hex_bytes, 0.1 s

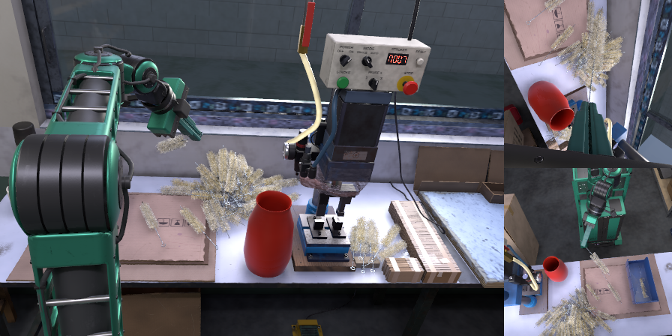R -111 462 903, 36 74 56, 16 -64 75, 1. Camera 929, 4 52 85, 100 -8 0

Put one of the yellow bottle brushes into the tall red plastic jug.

6EC83D82E81A7BB713FFF
